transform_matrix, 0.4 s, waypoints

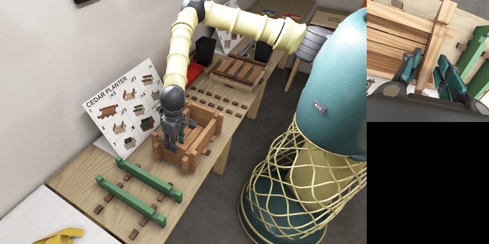R 717 -156 135, 0 0 -100, 80 59 0, 38. Camera 915 410 854, -27 -65 -71, -92 38 0
matrix: -0.594 0.804 0.001 0.717 0.804 0.594 -0.002 -0.156 -0.002 -0.001 -1.000 0.135; gripper: 0.038

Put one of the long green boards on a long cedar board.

matrix: -0.591 0.807 0.000 0.719 0.807 0.591 0.000 -0.152 0.000 0.000 -1.000 0.155
